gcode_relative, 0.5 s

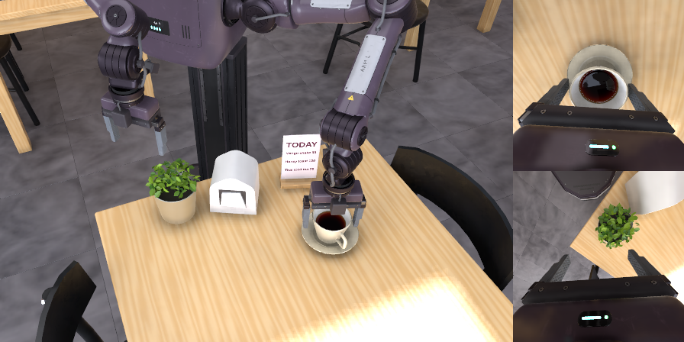R 438 73 242, 0 0 -100, 0 100 0, 110. L 341 507 52, 0 -1 -100, -41 91 -1, 110. Camera 1095 611 968, -66 -26 -71, -37 93 0

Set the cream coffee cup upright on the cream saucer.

T2 G91 G1 X0.2 Y0.9 Z48.6 A0.0 B0.0 C0.0 S110.0
